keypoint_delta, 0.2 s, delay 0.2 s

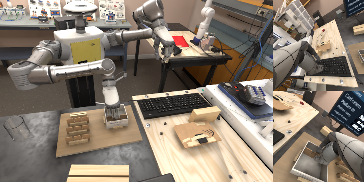R -48 591 536, 8 100 -5, 21 -7 -97, 6, tips 16 35 134, 17 66 135, 7 48 80, -11 43 71. L 151 348 704, 0 100 0, -64 0 77, 9, tips 16 -32 134, 17 -69 135, 7 -47 81, -11 -43 72. Base. Camera 657, 6 62 78, 100 -9 0

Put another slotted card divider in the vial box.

R491477501491501499493500490t499498500i499502500m500500499r500500500 L500500500503500497497500504t500500500i500499500m500500499r500500499 B500500500
